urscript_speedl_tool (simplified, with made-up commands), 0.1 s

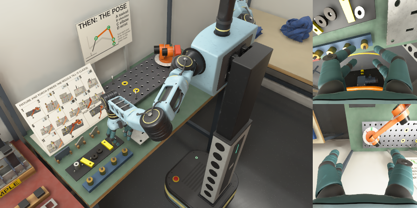R 113 638 1544, 0 100 0, -68 0 -74, 112, tips 19 -66 131, 19 66 131, -19 66 131, -19 -66 131. L -169 1010 788, 14 97 -20, 84 -1 55, 39, tips 19 27 131, 19 -28 131, -19 -28 131, -19 28 131. Base. Camera 1987, 0 70 71, 100 1 0

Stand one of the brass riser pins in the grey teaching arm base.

right: speedl(in_tool([0.000, 0.000, 0.000, 0.00, 0.00, 0.00]), a=5)
right: rq_move(0)
right: set_thumb([0.000, 0.000, 0.000])
right: set_index([0.000, 0.000, 0.000])
right: set_middle([0.000, 0.000, 0.000])
right: set_ring([0.000, 0.000, 0.000])
left: speedl(in_tool([0.011, 0.000, 0.050, 0.00, 0.00, 0.00]), a=5)
left: rq_move(166)
left: set_thumb([0.000, 0.000, 0.000])
left: set_index([0.000, 0.000, 0.000])
left: set_middle([0.000, 0.000, 0.000])
left: set_ring([0.000, 0.000, 0.000])
set_base([0.000, 0.000, 0.00])
